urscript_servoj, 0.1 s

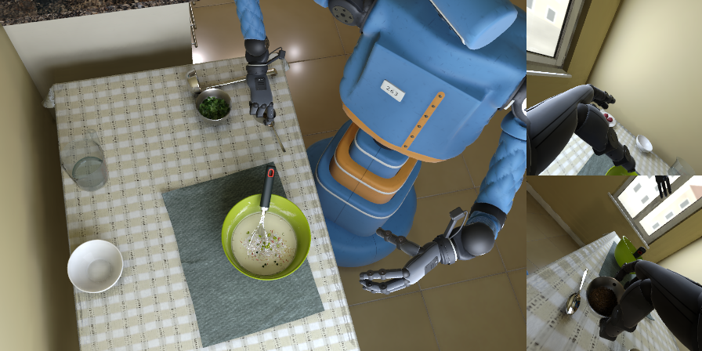R joints -5 95 -66 122 85 27 -45, 241 -371 82, 29 4 -96, 65 72 23, 39, tips 17 7 120, 27 81 115, 6 45 63, -14 43 56. L joints 39 14 -6 113 48 -70 58, 574 108 460, 20 -90 -38, -98 -16 -13, 96, tips 17 13 122, 29 -106 124, 6 -107 125, -18 -107 121. Torso joints 420. Camera 1016 -3 1658, -36 -14 -92, -54 84 8
servoj([-0.0876, 1.6658, -1.1479, 2.1337, 1.4780, 0.4703, -0.7893]) # right
rq_move(151) # right
set_thumb([0.017, 0.007, 0.120]) # right
set_index([0.027, 0.081, 0.115]) # right
set_middle([0.006, 0.045, 0.063]) # right
set_ring([-0.014, 0.043, 0.056]) # right
servoj([0.6796, 0.2493, -0.1130, 1.9739, 0.8388, -1.2285, 1.0142]) # left
rq_move(0) # left
set_thumb([0.017, 0.013, 0.122]) # left
set_index([0.029, -0.106, 0.124]) # left
set_middle([0.006, -0.107, 0.125]) # left
set_ring([-0.018, -0.107, 0.121]) # left
set_torso([0.420])

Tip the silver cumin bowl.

servoj([-0.1141, 1.6166, -1.1986, 2.1511, 1.6032, 0.6143, -1.0984]) # right
rq_move(192) # right
set_thumb([0.018, 0.019, 0.119]) # right
set_index([0.026, 0.072, 0.113]) # right
set_ring([-0.013, 0.043, 0.056]) # right
